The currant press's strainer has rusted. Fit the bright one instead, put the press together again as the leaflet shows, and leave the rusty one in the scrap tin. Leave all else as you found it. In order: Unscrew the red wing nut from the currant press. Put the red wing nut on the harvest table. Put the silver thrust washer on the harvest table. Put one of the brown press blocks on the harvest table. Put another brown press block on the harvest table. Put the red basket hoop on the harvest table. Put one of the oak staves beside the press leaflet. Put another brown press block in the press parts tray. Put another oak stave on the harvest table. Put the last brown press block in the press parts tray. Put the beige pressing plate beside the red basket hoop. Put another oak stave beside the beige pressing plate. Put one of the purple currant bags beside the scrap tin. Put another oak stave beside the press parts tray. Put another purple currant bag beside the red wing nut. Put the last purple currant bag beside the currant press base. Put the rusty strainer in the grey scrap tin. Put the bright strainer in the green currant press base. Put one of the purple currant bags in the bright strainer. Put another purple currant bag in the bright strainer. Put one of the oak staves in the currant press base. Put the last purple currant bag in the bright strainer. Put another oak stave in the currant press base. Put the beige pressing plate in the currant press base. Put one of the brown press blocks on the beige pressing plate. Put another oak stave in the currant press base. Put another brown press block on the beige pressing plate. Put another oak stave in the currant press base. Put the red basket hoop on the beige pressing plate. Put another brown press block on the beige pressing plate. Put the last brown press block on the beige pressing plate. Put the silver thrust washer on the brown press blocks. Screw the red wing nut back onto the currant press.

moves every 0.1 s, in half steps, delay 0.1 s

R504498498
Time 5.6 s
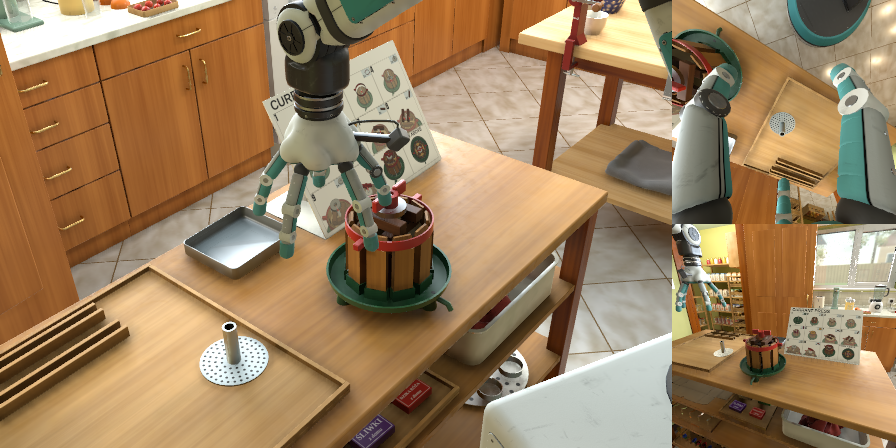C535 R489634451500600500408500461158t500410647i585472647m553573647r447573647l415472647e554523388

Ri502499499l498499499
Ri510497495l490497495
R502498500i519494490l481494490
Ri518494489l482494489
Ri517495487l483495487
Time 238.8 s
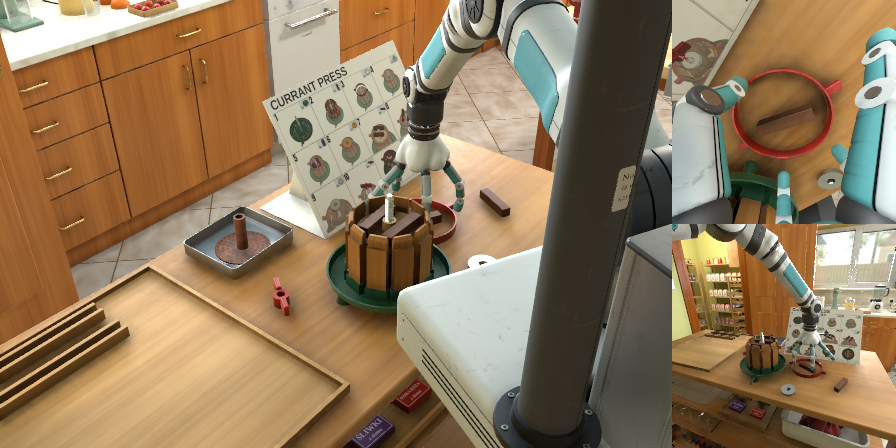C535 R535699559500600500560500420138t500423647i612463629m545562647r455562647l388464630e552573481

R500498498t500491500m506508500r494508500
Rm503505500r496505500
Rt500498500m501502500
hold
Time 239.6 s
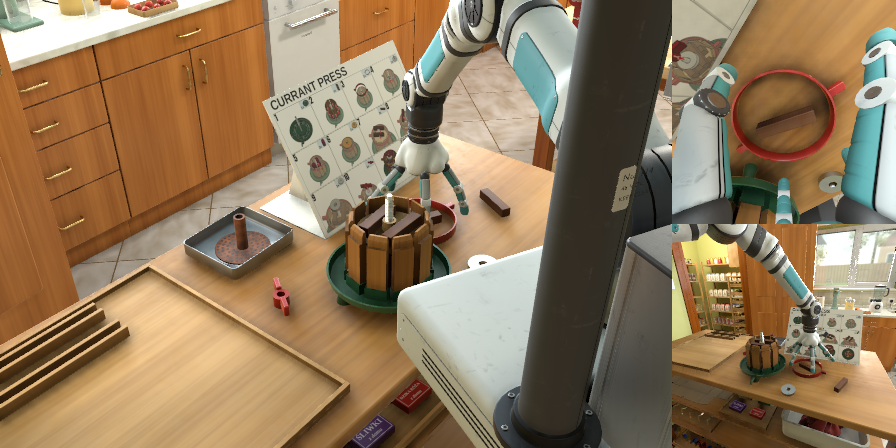C535 R535702559500600500560500420158t500410647i612463629m553572647r447573647l388464630e552574481

R502544498t500505500
R502526498t500504500m498497500r502497500
R502508498t500503500m498497500r502497500
Rt500503500m498497500r502497500
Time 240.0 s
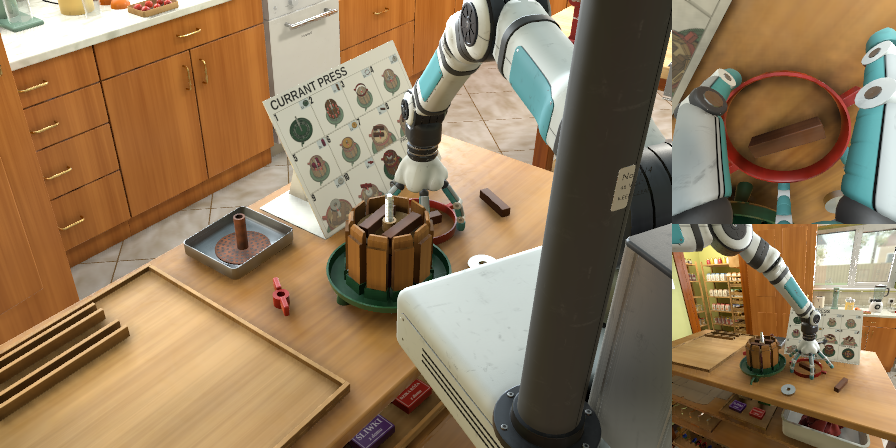C535 R535710559500600500560500420152t500416647i612463629m549568647r450568647l388464630e551582483

Rt500499500m498497500r501499500
R500498500t500502501m499499500
Rt500507502i497501503m497496501r503496501l503501502
R500494498t500512503i494502505m494492503r506492503l506502505
R502478498i494502505m493491503r507490503l506502505
R500454498t500512501i494502505m493490502r507490502l506502505
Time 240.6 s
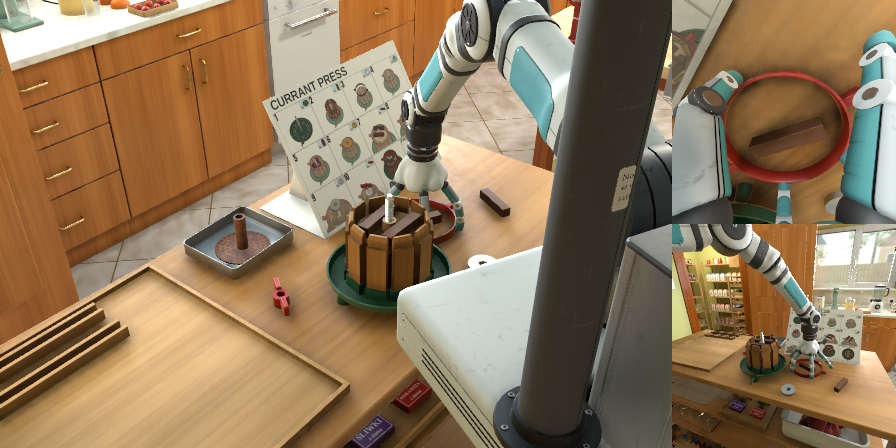C535 R535710559500600500560500420149t500418647i610464632m548566647r451567647l391465632e551581483

R500422494t500512502i494502505m493490502l506502505
R498398486500498500500i494502504l506502504
R493384478500496500500t500512502i494502504m493491502r507491502l506502504
R489380468500496500500i494502504l507502504
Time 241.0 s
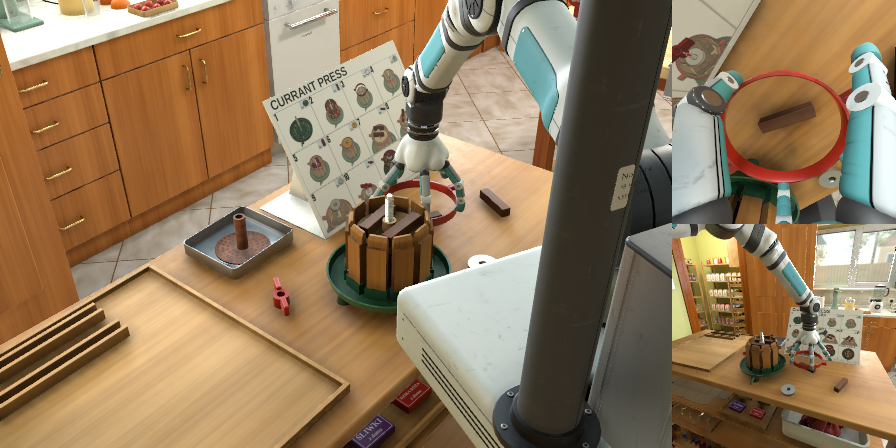C535 R534692557500600501561501421147t500418647i601467638m548565647r452566647l399468638e552564477

R485380456498494500500i493502504l507502504
R482382447498492500500i493502504l507502504
R476392435498490500500i494502503l506502503
R470406419498488498500i495502503l505501503
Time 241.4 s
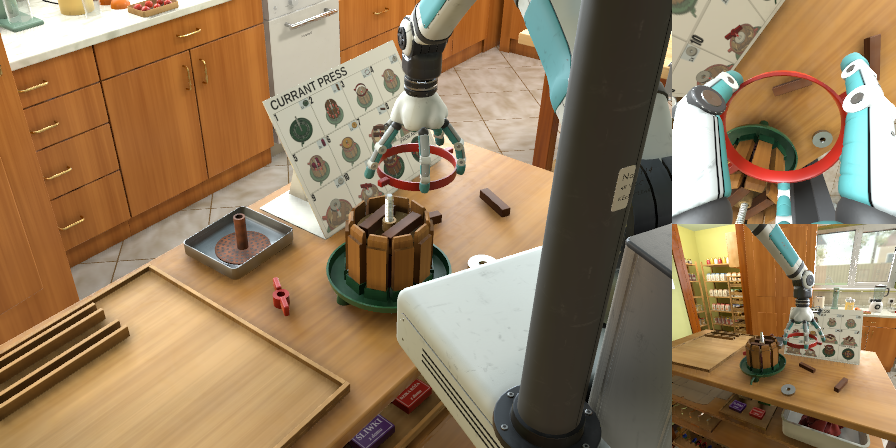C535 R531670549500600501564501423147t500418647i594469642m548565647r452566647l406470642e552548467

R465430403498486498500
R461452391498484500500
R459482387498484500500
R459508393498484500500
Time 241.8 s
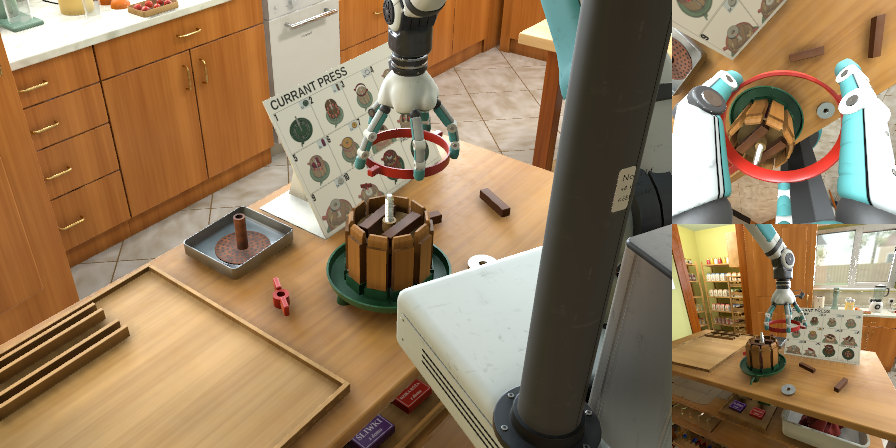C535 R524654529500600501572500431147t500418647i590471645m548565647r452566647l411471645e551531450

R469538415498488500500
R480558441498492500500
R493558468
R500544490
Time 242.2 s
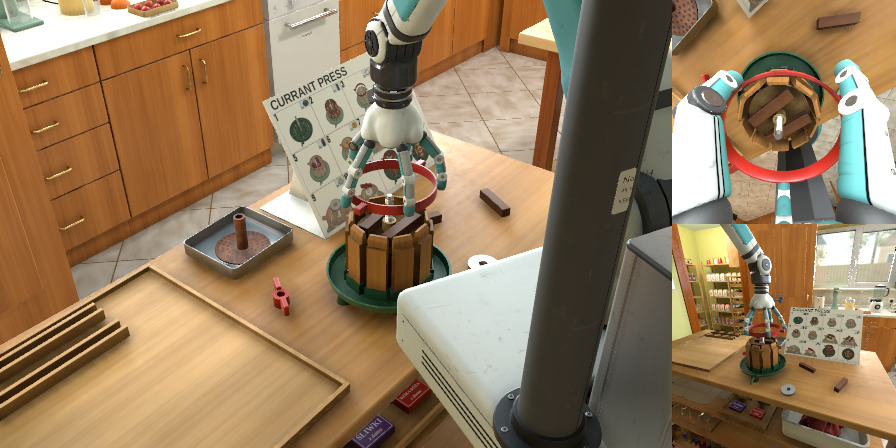C535 R516661510501600500578500438147t500418647i589471645m548565647r452566647l411471645e547527444

R504522498500500502500
hold
hold
hold
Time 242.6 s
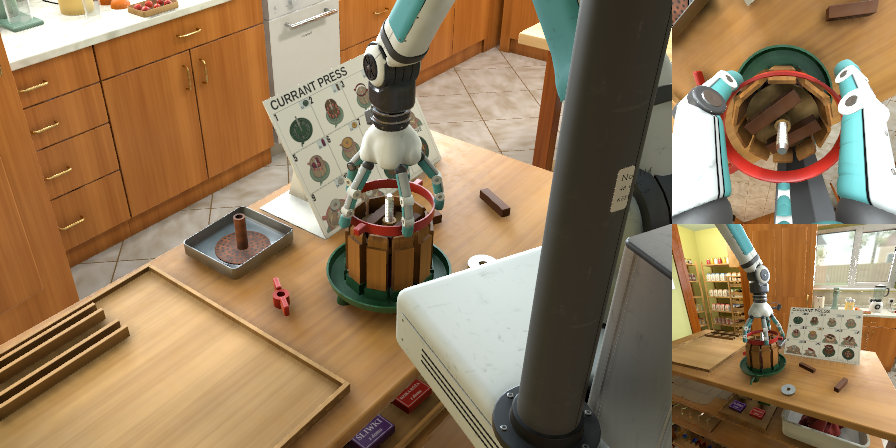C535 R516668509500600500578500438147t500418647i589471645m548565647r452566647l411471645e546530446

R502498498
R502502498
R502506498
R502506498m492492502r508491502
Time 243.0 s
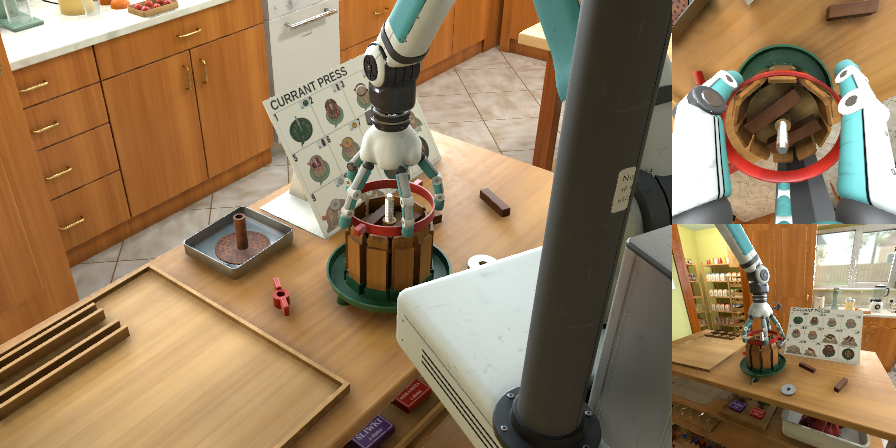C535 R516668508500600500578500438147t500418647i589471645m548565647r452566647l411471645e546530447

R502506498
R502508498
R502508500
R502508500
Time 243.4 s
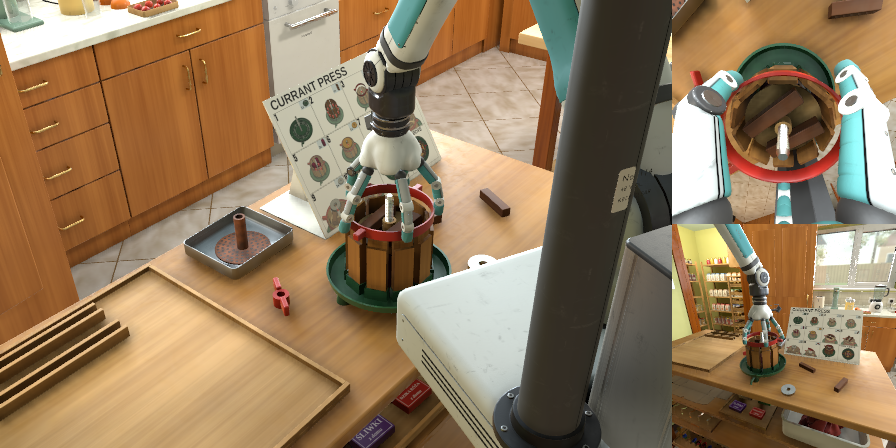C535 R516671508500600500578500438147t500418647i589471645m547565647r452566647l411471645e545531448

R502508500
R502508498
R502508498
R502508498
